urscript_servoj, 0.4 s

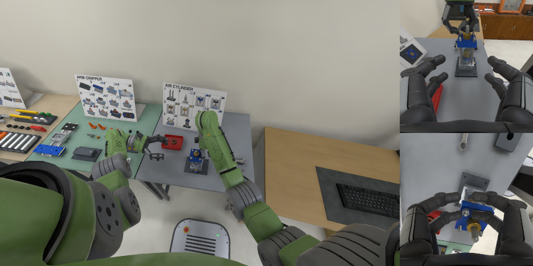R joints -30 5 44 59 128 138 -40, 487 40 149, 0 0 -100, -95 -30 0, 14, tips 18 -15 131, 18 15 131, -18 16 131, -18 -15 131. L joints 39 18 37 14 134 -165 41, 461 259 160, 0 -97 -26, -100 0 0, 72, tips 18 44 147, 18 -44 147, -18 -43 147, -18 44 146. Torso joints 826. Base. Camera 106 13 843, 58 8 -81, 14 -99 0
servoj([-0.5277, 0.0913, 0.7659, 1.0277, 2.2314, 2.4022, -0.6918]) # right
rq_move(226) # right
set_thumb([0.018, -0.015, 0.131]) # right
set_index([0.018, 0.015, 0.131]) # right
set_middle([-0.018, 0.016, 0.131]) # right
set_ring([-0.018, -0.015, 0.131]) # right
servoj([0.6738, 0.3193, 0.6507, 0.2420, 2.3447, -2.8799, 0.7216]) # left
rq_move(109) # left
set_thumb([0.018, 0.044, 0.147]) # left
set_index([0.018, -0.044, 0.147]) # left
set_middle([-0.018, -0.043, 0.147]) # left
set_ring([-0.018, 0.044, 0.146]) # left
set_torso([0.826])
set_base([0.000, 0.000, 0.0000])

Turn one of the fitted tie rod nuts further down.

servoj([-0.5312, 0.1196, 0.8332, 0.8829, 2.2863, 2.3229, -1.3612]) # right
set_thumb([0.019, -0.015, 0.131]) # right
set_ring([-0.018, -0.016, 0.131]) # right
rq_move(110) # left
set_middle([-0.018, -0.044, 0.147]) # left
set_ring([-0.018, 0.044, 0.147]) # left
set_base([0.000, 0.000, 0.0004])
